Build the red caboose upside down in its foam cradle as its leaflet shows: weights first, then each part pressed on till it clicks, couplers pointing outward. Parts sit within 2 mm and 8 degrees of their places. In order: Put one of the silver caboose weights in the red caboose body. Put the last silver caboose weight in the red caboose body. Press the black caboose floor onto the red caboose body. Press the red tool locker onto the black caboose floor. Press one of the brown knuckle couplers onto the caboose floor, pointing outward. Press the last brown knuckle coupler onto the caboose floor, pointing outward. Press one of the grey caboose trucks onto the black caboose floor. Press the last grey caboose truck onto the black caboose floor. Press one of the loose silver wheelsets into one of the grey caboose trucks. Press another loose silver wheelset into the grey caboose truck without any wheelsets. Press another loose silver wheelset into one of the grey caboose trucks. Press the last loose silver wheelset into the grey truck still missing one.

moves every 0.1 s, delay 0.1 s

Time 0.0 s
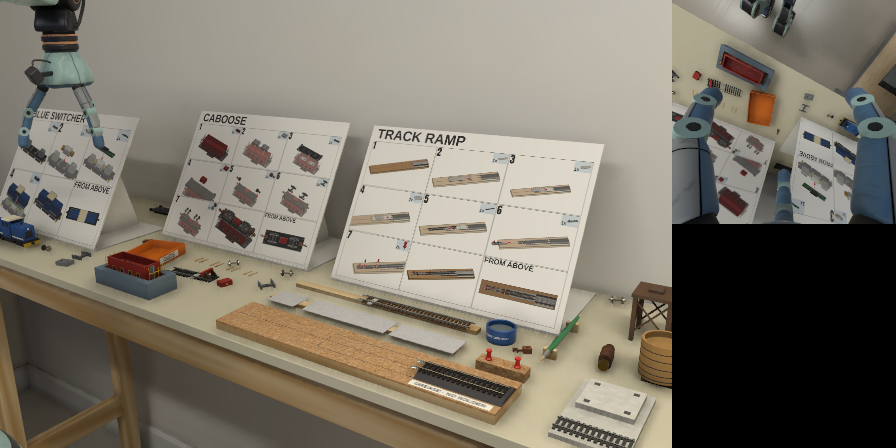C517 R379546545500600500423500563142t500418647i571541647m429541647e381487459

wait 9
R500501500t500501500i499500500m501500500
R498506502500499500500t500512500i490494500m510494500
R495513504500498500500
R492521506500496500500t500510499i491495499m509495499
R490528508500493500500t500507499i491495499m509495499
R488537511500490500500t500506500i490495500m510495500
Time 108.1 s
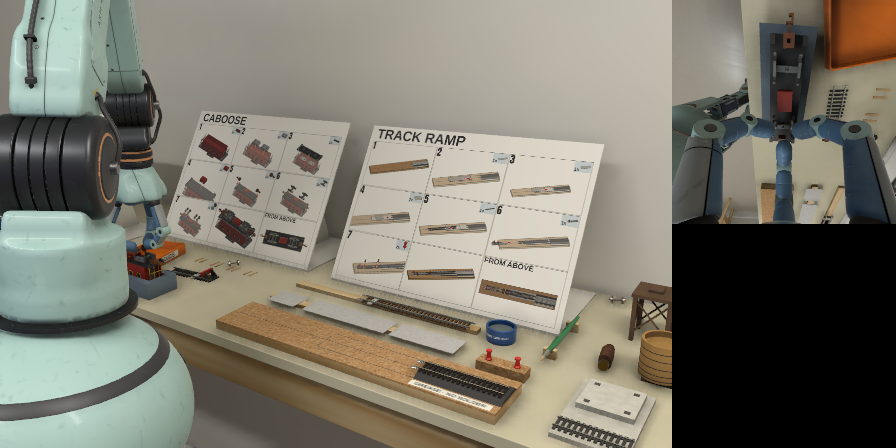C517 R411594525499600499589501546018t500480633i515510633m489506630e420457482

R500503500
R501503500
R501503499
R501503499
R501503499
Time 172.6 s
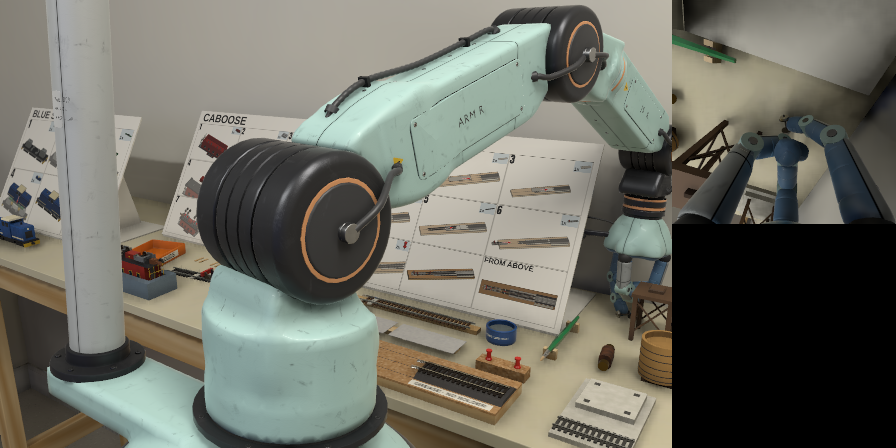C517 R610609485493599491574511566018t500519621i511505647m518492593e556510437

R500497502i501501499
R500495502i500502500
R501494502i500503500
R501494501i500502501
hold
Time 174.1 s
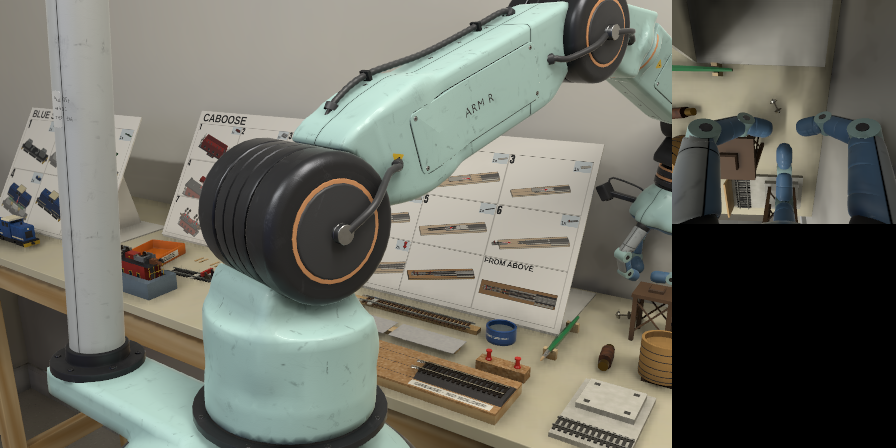C517 R615594485481597512589511544029t500476632i522512633m483510631e560504429

R506491494507477499500
R502494494507464495500
R499497495507454492500
R495498497507448489500
R491499499506446488500
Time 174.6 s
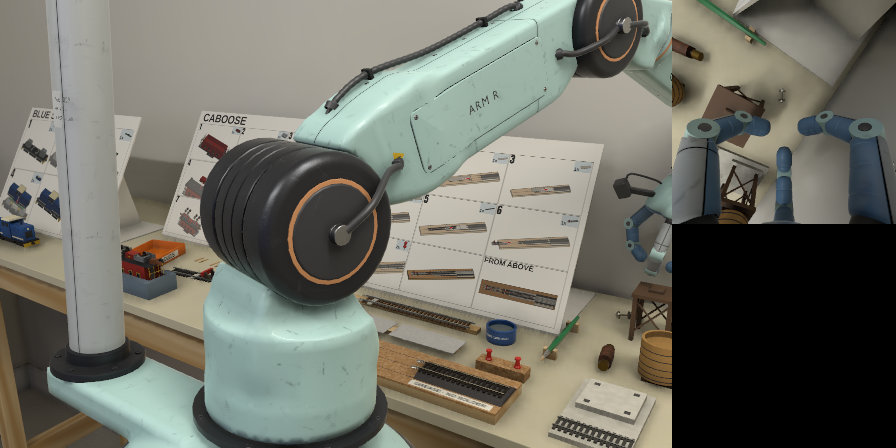C517 R615591482482598512538495592034t500475633i522512633m479512632e560501427

R489498502505446488500
R490498505504448488500
R492499507503454490500
R495501508502462493500
R497506508501469495500
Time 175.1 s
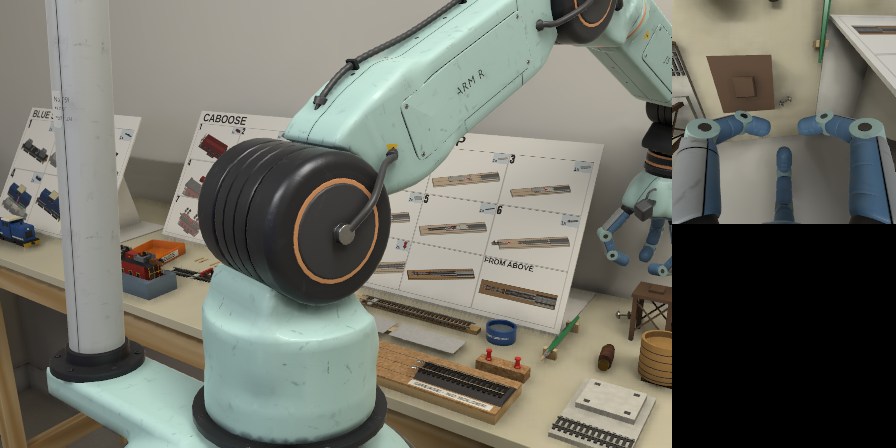C517 R611591485491599509450488586034t500475633i522512633m479512632e554494430

R498512506499476496500
R497517505498483498500
R497521505498488499500
R497521503498492499500
R497519501497495500500
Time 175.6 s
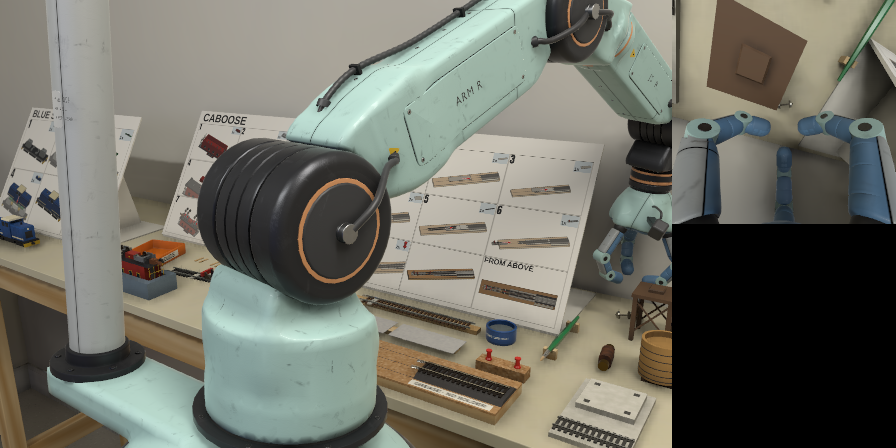C517 R610600487493600503425493566034t500475633i522512633m479512632e555501434

R498515501
R498511501499499500500
R499505500
hold
R500500500
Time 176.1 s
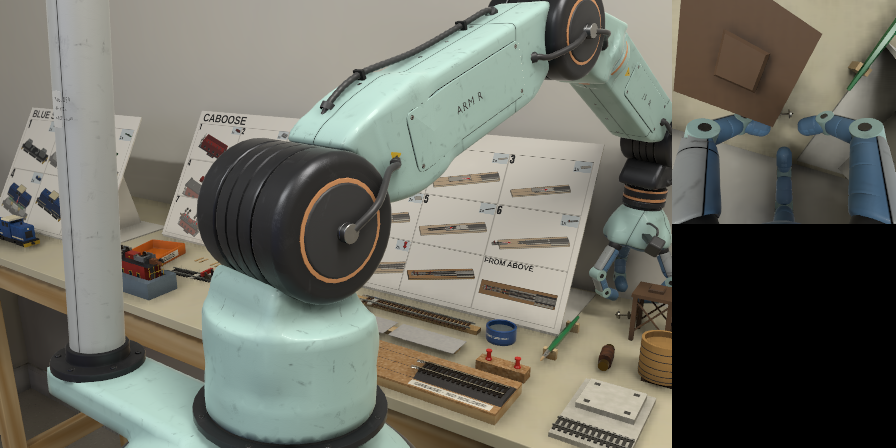C517 R609605488493600501423494564034t500475633i522512633m479512632e555504435

hold
R500501500
R500507500499500499500
R501513500
R501514501
R500512501
R500507500
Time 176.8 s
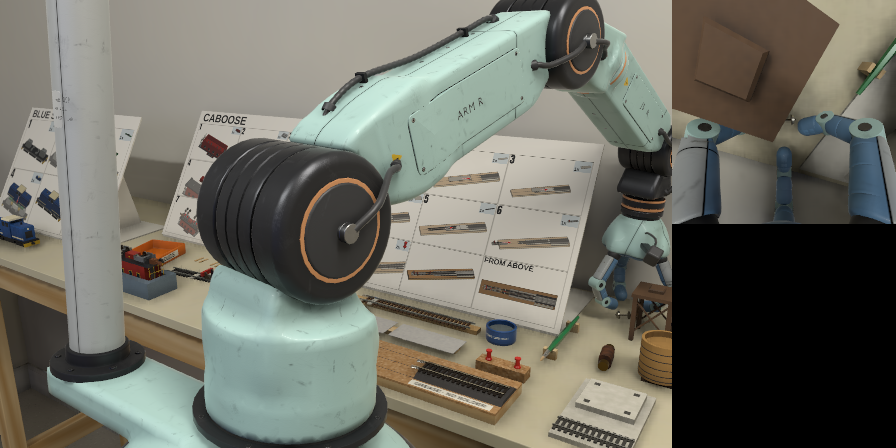C517 R609611488494600500423495564034t500475633i522512633m479512632e556508436

R500502500
hold
hold
Rt500506500i495498499m504498500
hold
Rt500505500i495497500m504497500
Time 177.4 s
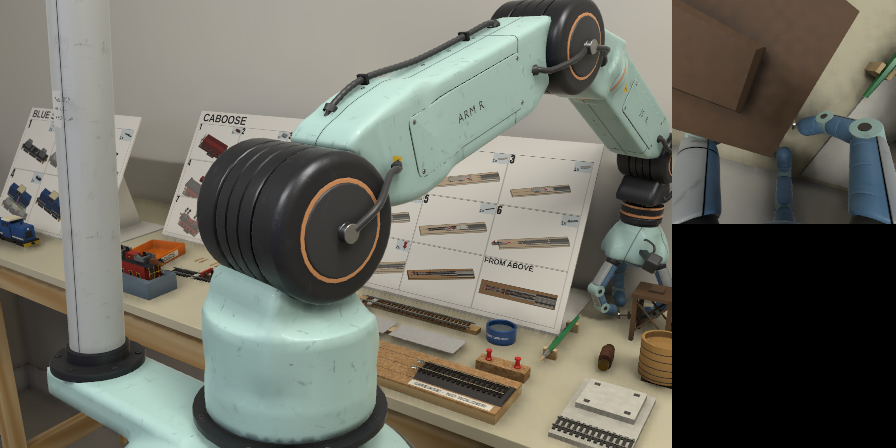C517 R609611488494600500423495564029t500478633i520511633m481512632e556508436

Rt500503500i496497500m504497500
Rt500503500i501500500m504497500
Rt500499499i498499498m501500499
Rt500501498i495497497m502499498
Ri495497497
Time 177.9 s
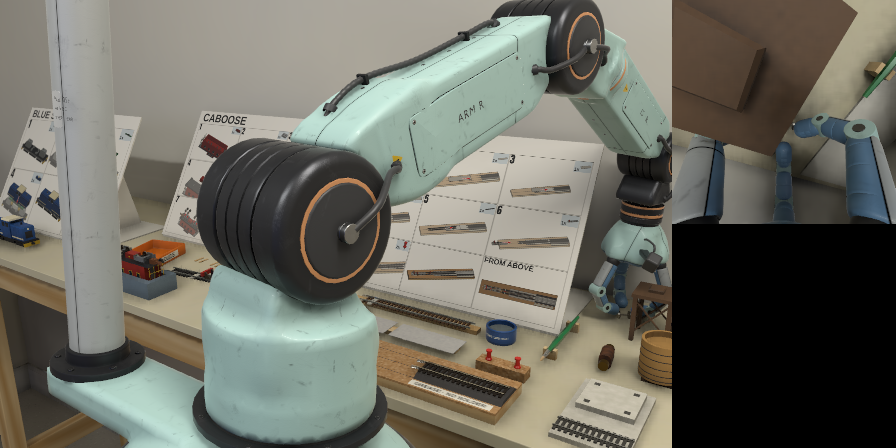C517 R609611488494600500423495564021t500481632i517510632m485509632e556508436

Rt500503499m502499499
Ri498496499
R500498500
R500496500
R500492500
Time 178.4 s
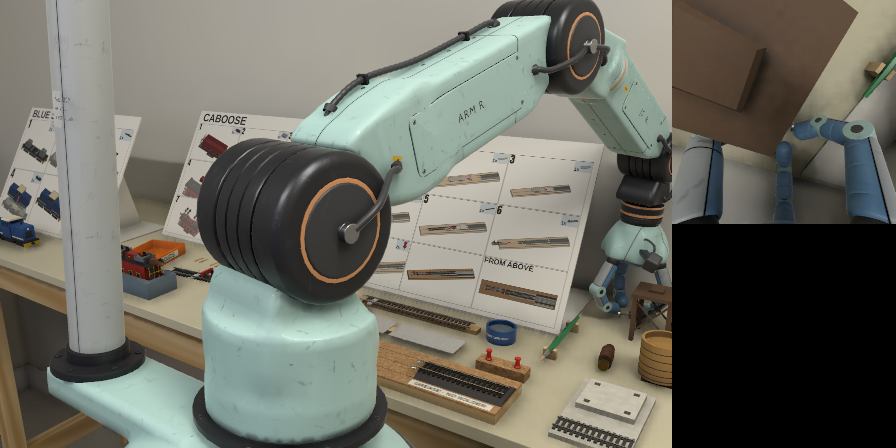C517 R609610488494600500423495564019t500481633i516511633m487508630e556507436

R500487500
R500488500
hold
R500499500
hold
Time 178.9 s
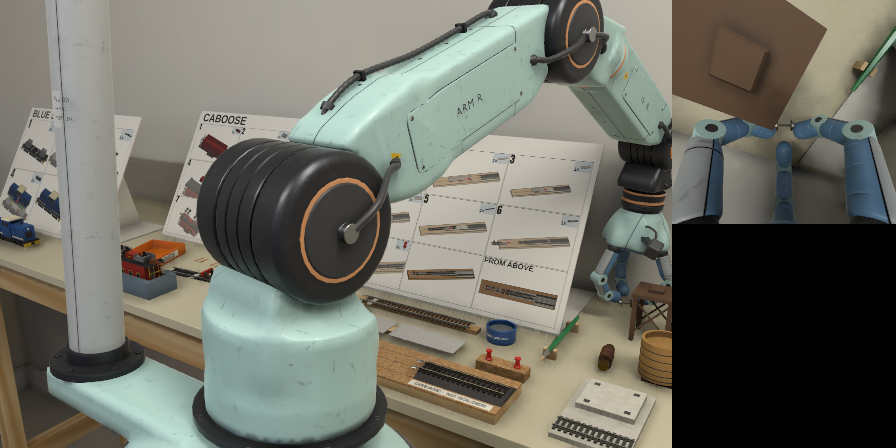C517 R609606488494600500423495564019t500481633i516511633m487508630e555505436

hold
R503491498
R506480496i497495498
R505470494
R500467491
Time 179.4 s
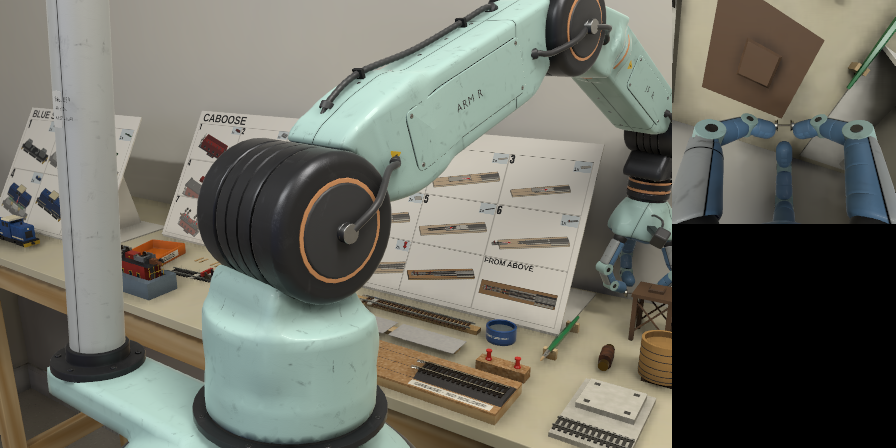C517 R611598486494600500423495564019t500481633i516510633m487508630e555501434

R486471482
R472482471
R466491463
R466496459t500504498i497494497m501499500
R465496460i496494496m502499499
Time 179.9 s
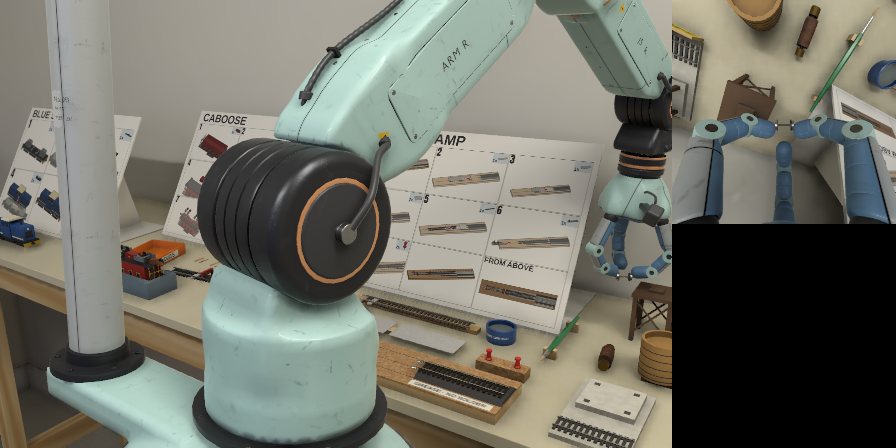C517 R596589468494600501423495564019t500481633i516510633m488507630e545478424

R464494462499499500500t500504497
R459492468499497500500
R454491475499495501500i496493496
R451492486499494501500
R447493494499493501500
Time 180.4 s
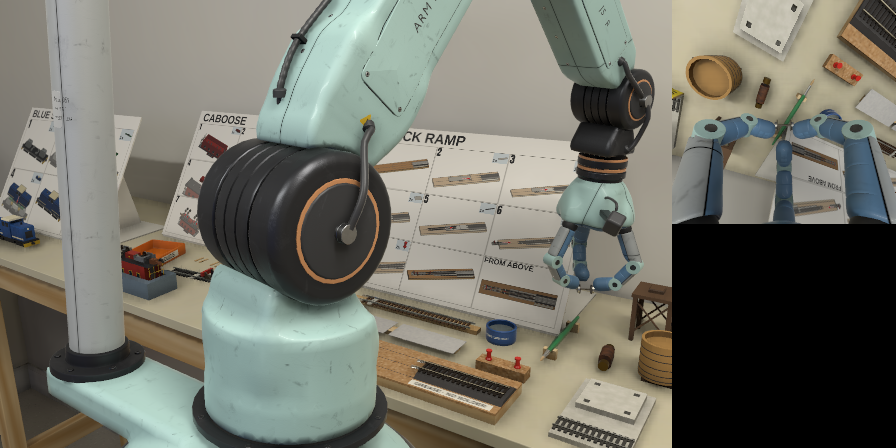C517 R574585454495600500419496559018t500481633i516510633m489507630e531462414

R447495502500492501500
R447496508500491501500
R448497512499490500500
R448498515500490500500
R448499519500491501500
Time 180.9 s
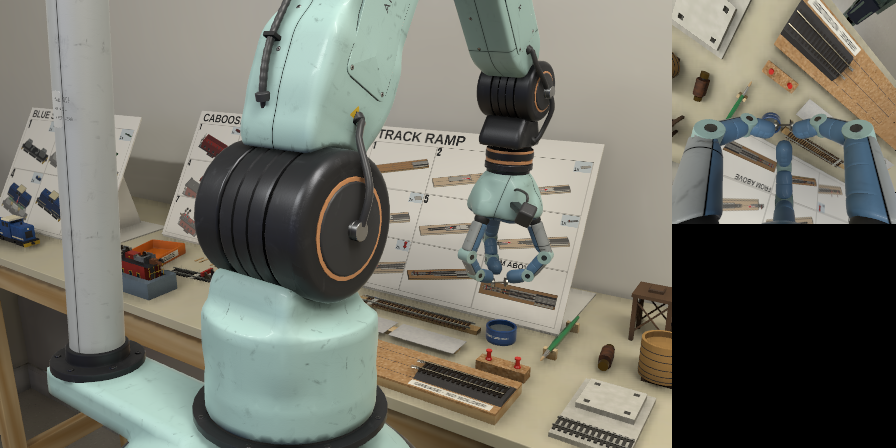C517 R545583458496600499410497544018t500480633i516510633m489507630e516455413

R450499520500491501500
R450500522500490501500
R451500523500490501500
R452501524500491501500
R452501525501491501500
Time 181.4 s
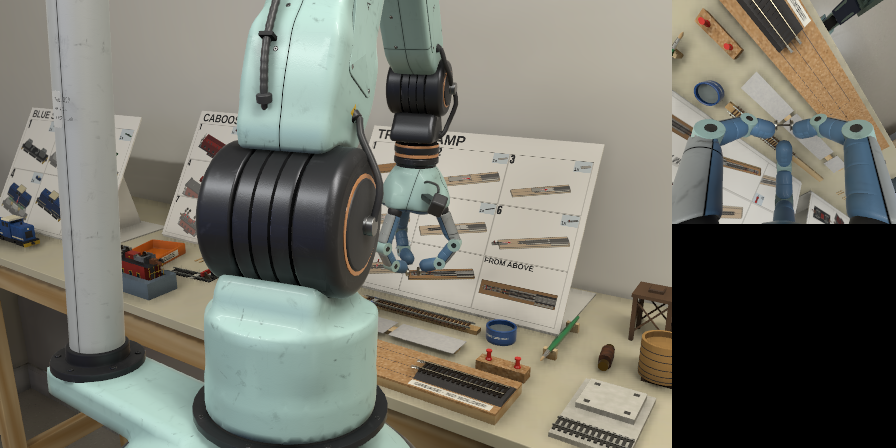C517 R515583470496600497404497526018t500480633i516510633m489507630e505454417

R452501527501490501500
R451501527500490501500
R452501527500491501500
R453501528501491501500
R454500528501491501500
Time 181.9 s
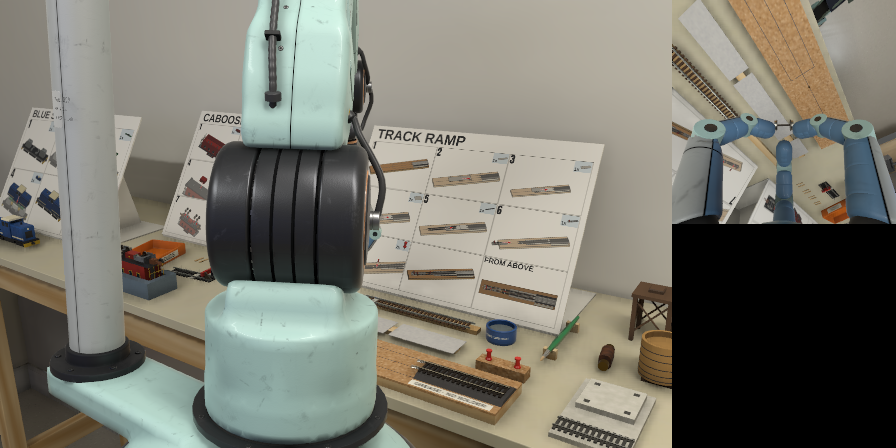C517 R491584482497600497401497510018t500480633i516510633m489507630e495457425

R453501528500491501500
R453501529500491501500
R454501528501491501500
R453501528501491501500
R453501528501491501500
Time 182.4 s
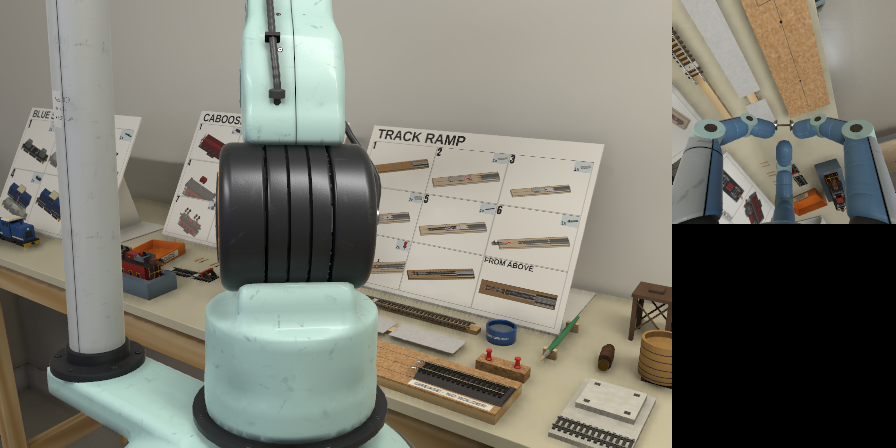C517 R466584497497600497400497493018t500480633i516510633m489507630e483465436

R454501528500491501500
R454500527500492500500
R454500526501492500500
R453501525501492501500
R452502525501492501500
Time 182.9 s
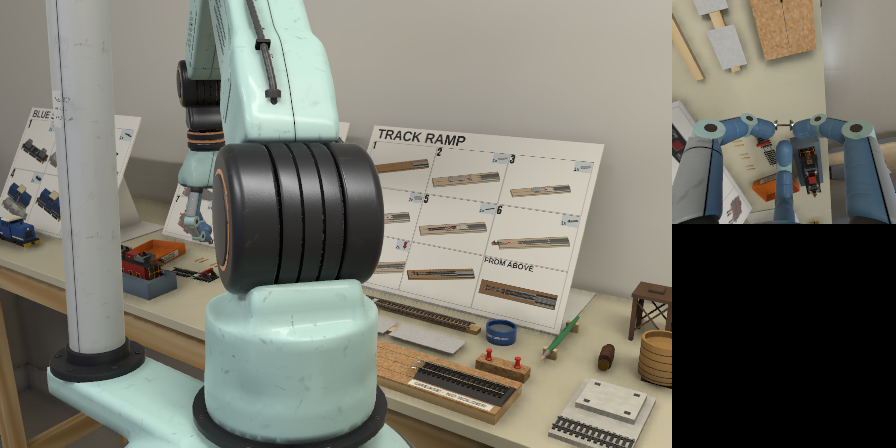C517 R440584511498600496403497477018t500480633i516510633m489507630e470476445

R452504524501492501500
R454506521501493500500
R458508518501494500500
R465511514501495501500
R473514510500496501500
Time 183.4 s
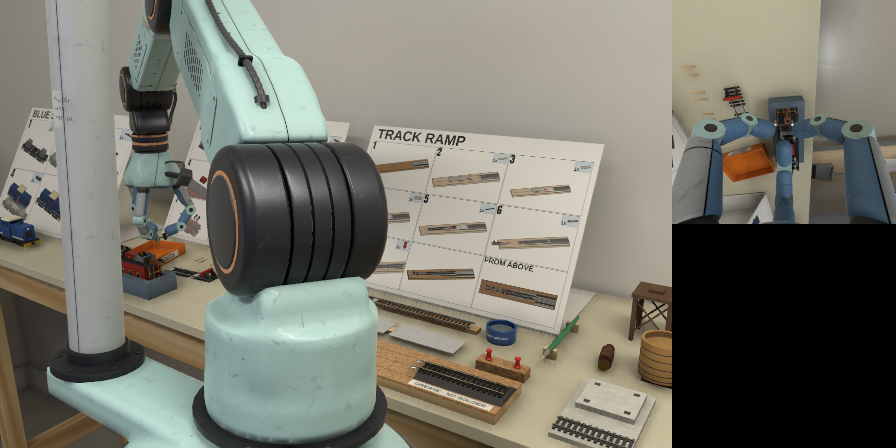C517 R416588522498600497407497464018t500480633i516510633m489507630e456494453

R484516506500497501500
R492515502
R497508500501499500500
hold
hold
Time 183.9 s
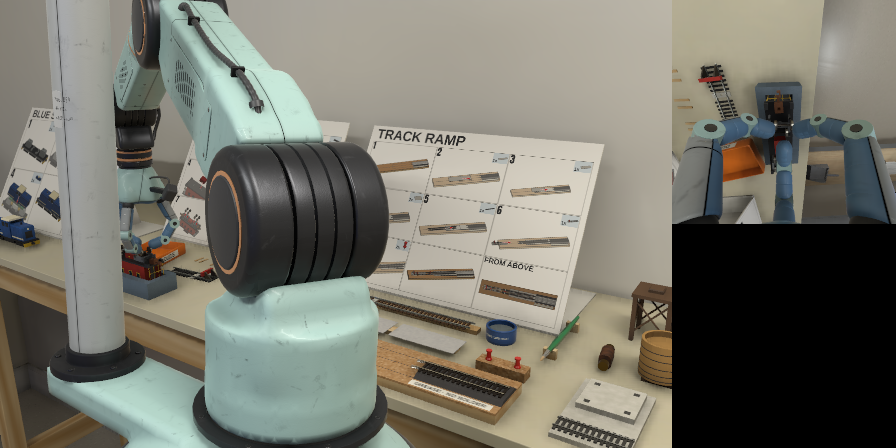C517 R411593523498600497408497461018t500480633i516510633m489507630e452500455

hold
R501501501
R503502503501498501500
R503503503501497501500
R502502502
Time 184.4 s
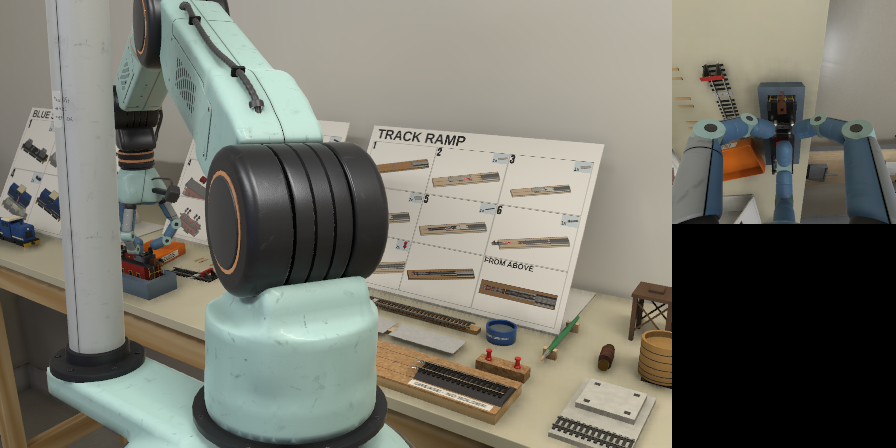C517 R412594524497600497409497459018t500480633i516510633m489507630e453500455

R500502501
R500503500
R500504500
R500503500
R500500500
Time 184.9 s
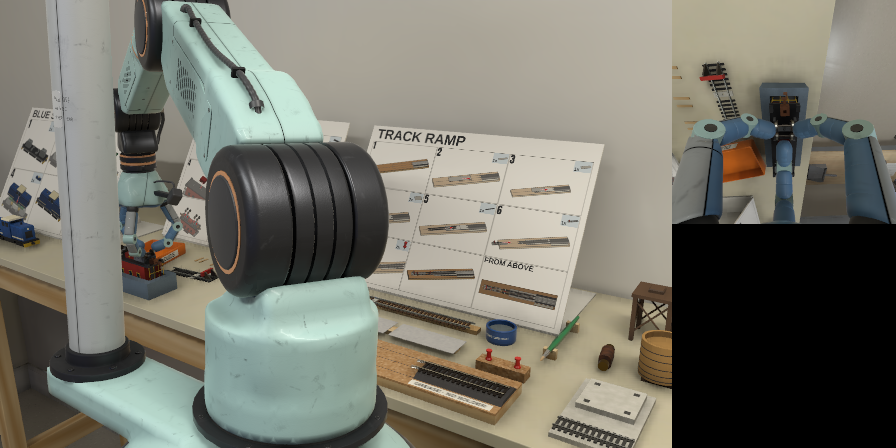C517 R412595524497600498409497459018t500481631i517510633m489507630e453501456

hold
Rt500503500
hold
hold
hold
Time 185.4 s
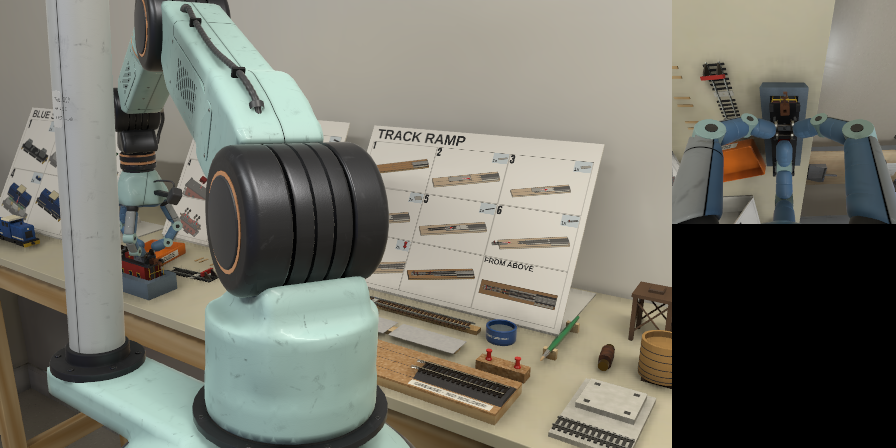C517 R412595524498600498409497459018t500481633i517510633m489507630e453501455

hold
R501501499
R501500499
R501500499499502499500
R501500499499504499500
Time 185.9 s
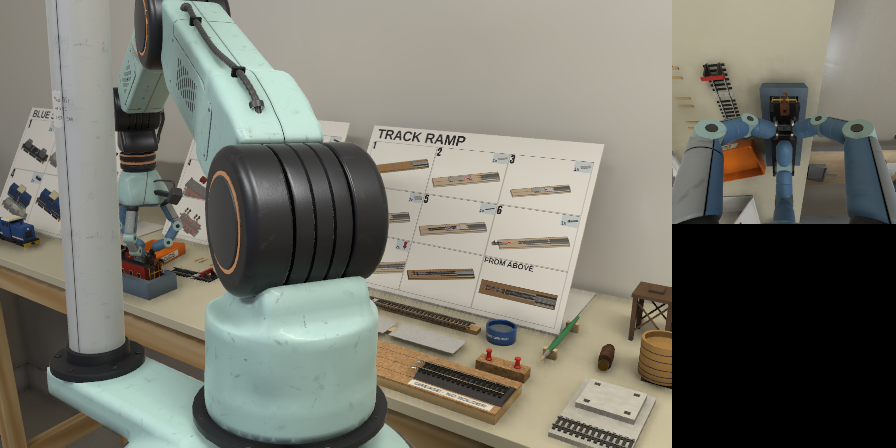C517 R412595524498600497408497460018t500481633i517510633m489507630e453501455

R500502499
R500504499500502500500
R499504500t500504497
R499503501500500500500
R499503501
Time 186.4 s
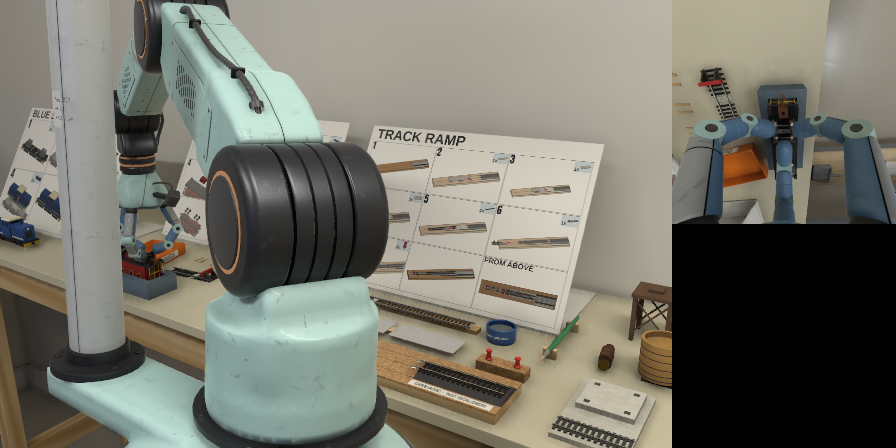C517 R412596524498600497407497463018t500481633i517509633m489507630e452502456

R499503501
R499504501
R500500500
R499500501
hold
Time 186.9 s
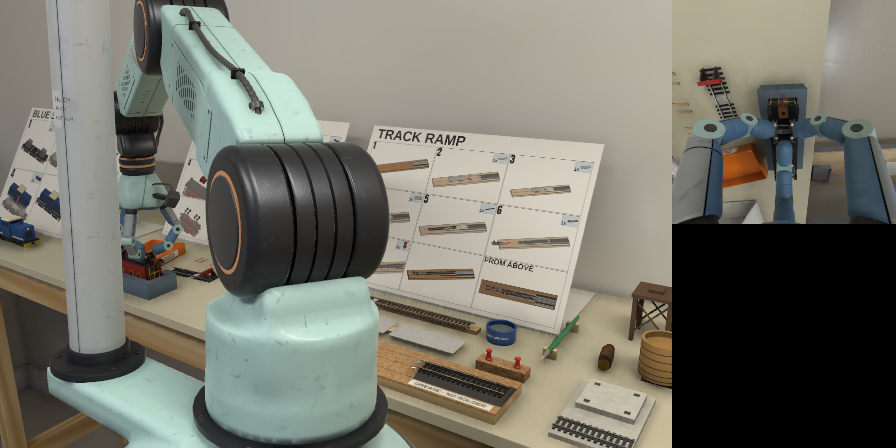C517 R412596524498600497407497463019t500480632i517509633m489507630e452502456

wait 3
Rt500503499i497496498
Rt500501500i499499500
Rt500498500i501501500m499501500
Rt500497500i502501500m498501500
hold
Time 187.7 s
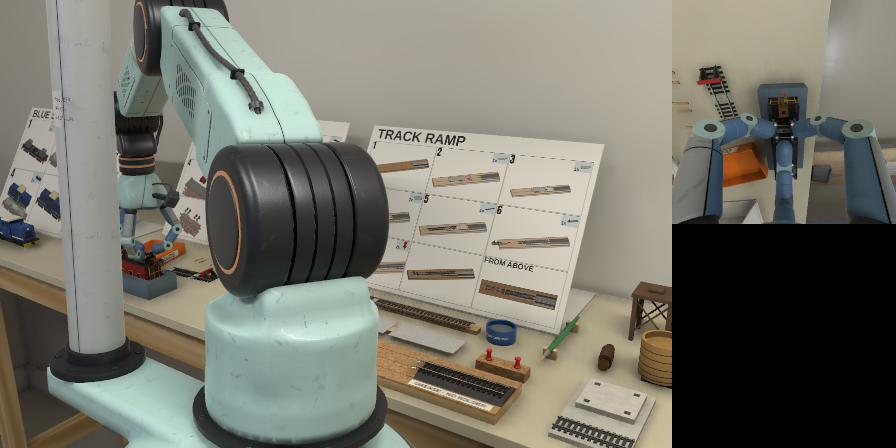C517 R412596524498600497407497463020t500480632i517510633m489507630e452503456

hold
hold
R500498501502500499500
R501497501503500498500
R502498502502500499500t500501500m497502501
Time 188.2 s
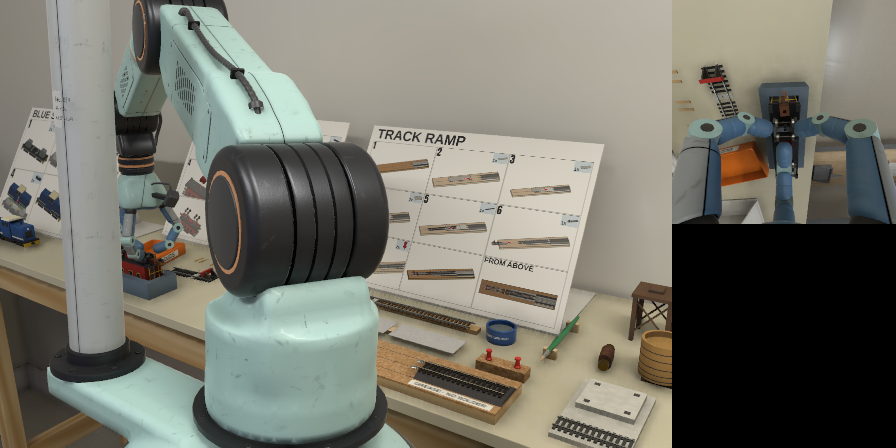C517 R412596525500600499407500463023t500478633i519510633m487508630e452501455

R503499504m496502502
R503501504m496502502
R501503502
R500504500m498501501
R500504500
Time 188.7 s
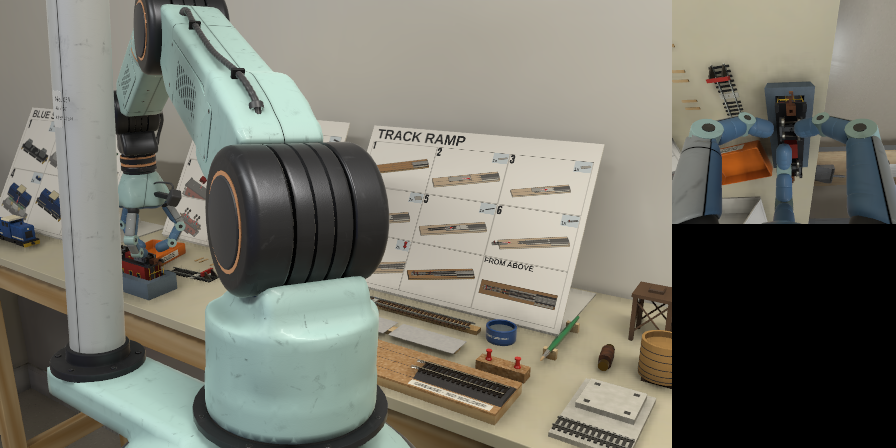C517 R413596526500600500407500463026t500479632i518510632m483510632e452502456

R500504500i500500501
hold
R500500501
Ri500501502
hold
hold
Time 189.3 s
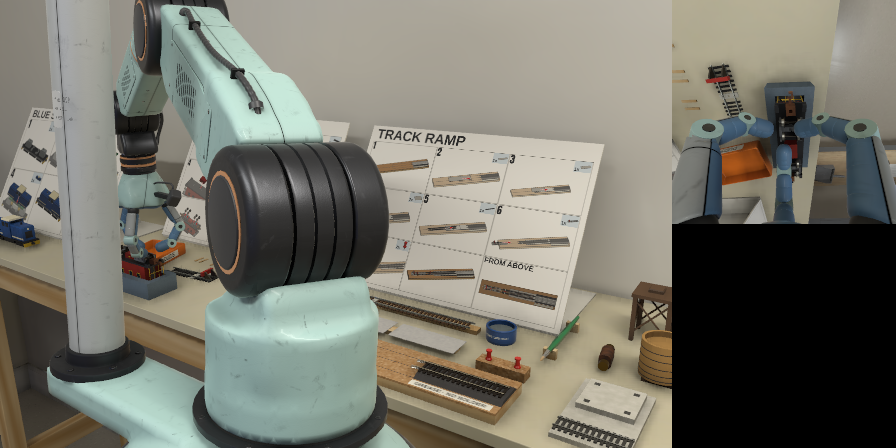C517 R413596526500600500407500463026t500479632i518511632m482510632e452502456

hold
R500502500
Rt500498500i502502501m498501500
R500498500t500488502i515509506m487507505
R500494500t500485508i525515514m482511513
R500487499t500483512i526515514
R500478498i510505506m491505507
R502470496i498498500
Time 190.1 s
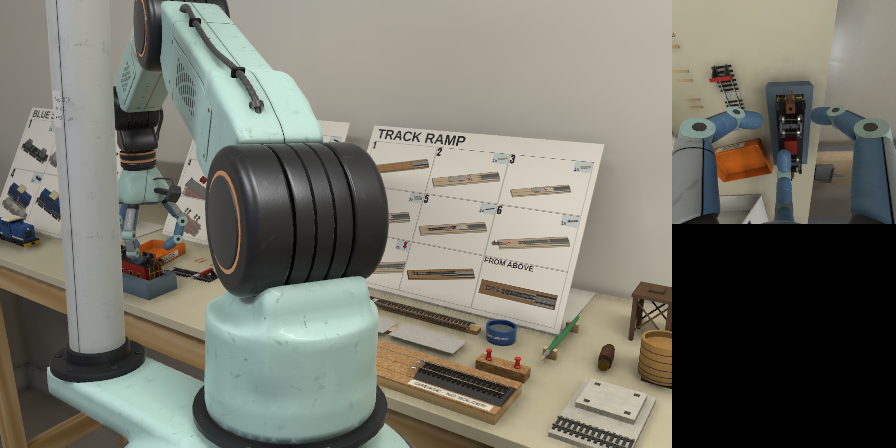C517 R413592526500600500407500463071t500461643i543525646m465521644e453499454

R503466494
R505464490
R506463487t500499500i498499500
R506467487
R505476489
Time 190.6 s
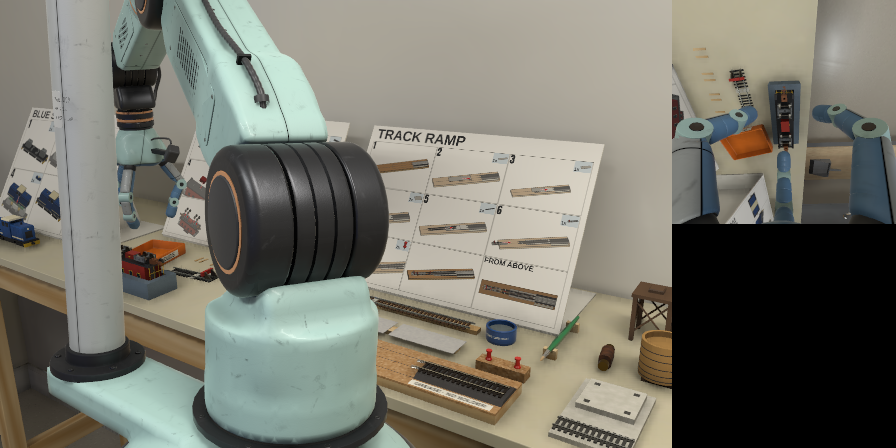C517 R416571520500600500407500463070t500457645i538522645m462521645e457485448

R503486493
hold
hold
hold
hold
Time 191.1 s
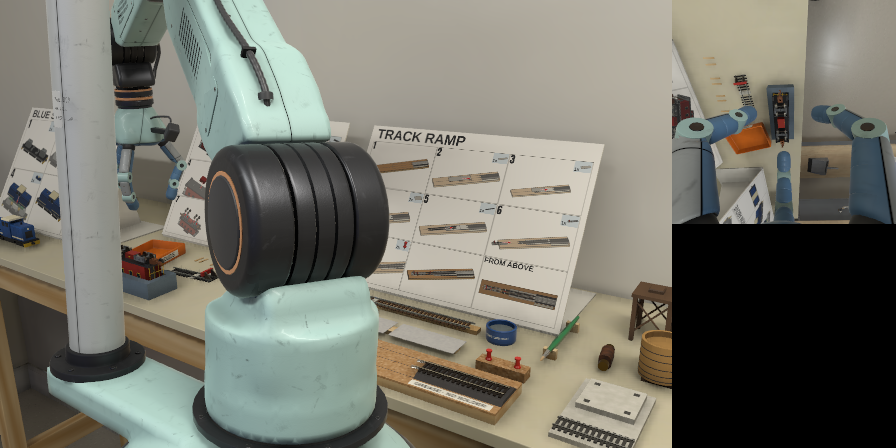C517 R416568518500600500407500463070t500457645i537521645m462521645e458482446

R501500500
hold
hold
hold
hold
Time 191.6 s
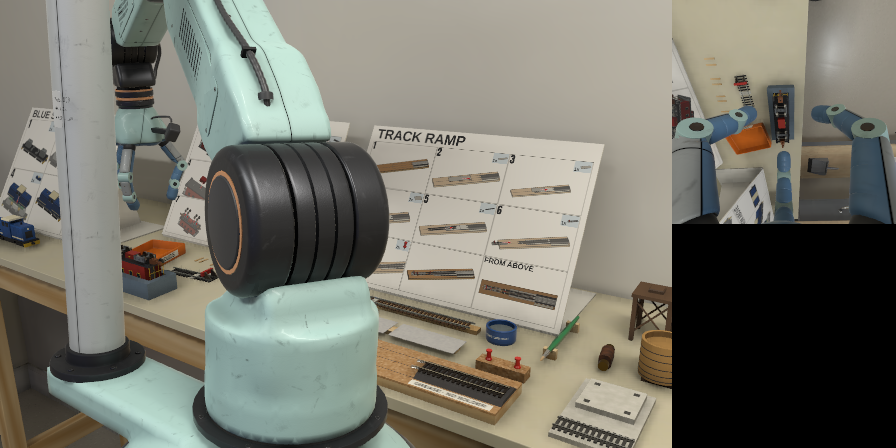C517 R417567518500600500407500463070t500457645i537521645m462521645e458482446

hold
hold
hold
hold
hold
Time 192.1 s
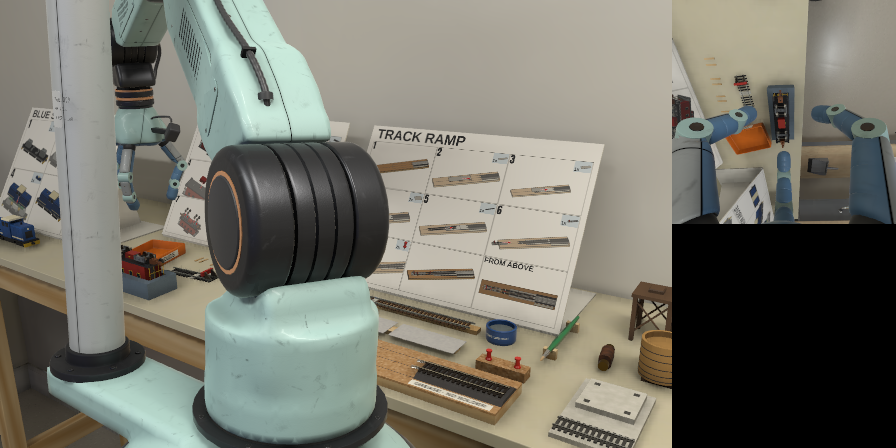C517 R417567518500600500407500463070t500457645i537521645m462521645e458482446

done
